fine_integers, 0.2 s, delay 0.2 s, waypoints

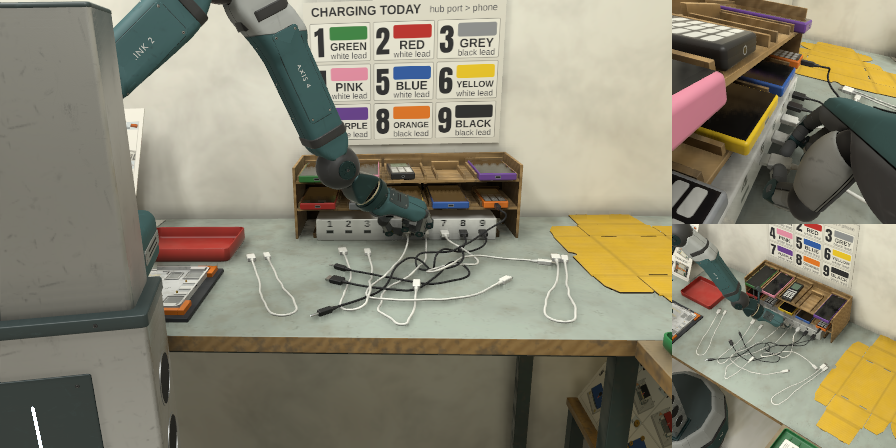R 275 -552 835, 50 -18 -85, -28 -96 3, 5, tips 18 32 107, 19 59 109, 6 46 62. Base. Camera -742 -263 1178, 95 -14 -29, -15 -99 -3
27463,-55218,83515,28903,-4033,8267,481,1815,3239,10698,1872,5879,10857,632,4561,6186,0,0,0

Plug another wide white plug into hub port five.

28021,-55318,83405,28941,-4093,8225,0,1915,4839,9798,2172,4279,9857,632,4480,6273,-70,0,4
